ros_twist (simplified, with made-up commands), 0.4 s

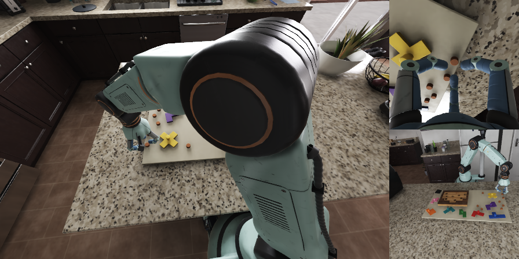R 330 379 46, 0 0 -100, 20 98 0, 28, tips 0 -22 132, 19 11 133, -19 11 133. Base. Camera 44 202 555, 54 -6 -84, -11 -99 0

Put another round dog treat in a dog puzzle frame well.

twist: {linear: {x: 0.002, y: 0.003, z: -0.053}, angular: {x: 0.00, y: 0.00, z: 0.00}}
gripper: {position: 0.029}
thumb: {thumb_x: 0.000, thumb_y: 0.000, thumb_z: 0.000}
index: {index_x: 0.000, index_y: 0.000, index_z: 0.000}
middle: {middle_x: 0.000, middle_y: 0.000, middle_z: 0.000}
cmd_vel: {linear: {x: 0.000, y: 0.000}, angular: {z: 0.000}}
